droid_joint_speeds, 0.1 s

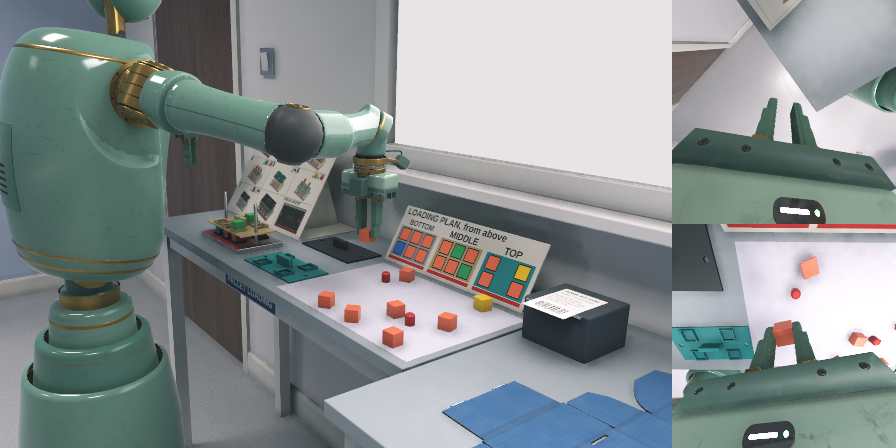R joints 74 70 -69 106 114 -107 54, 466 -389 111, 0 0 -100, 24 -97 0, 24. L joints 96 84 -88 121 121 -105 20, 402 401 156, 1 0 -100, -77 -64 -1, 20. Torso joints 255. Base. Camera -283 -1366 441, 55 80 -25, 83 -56 0

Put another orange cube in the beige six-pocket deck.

[0.05, -0.16, -0.15, 0.66, -0.01, -0.11, 0.98, 0.85, 0.00, 0.00, 0.00, 0.00, 0.00, 0.00, 0.00, 0.82, 0.000, 0.000, 0.000, 0.00]
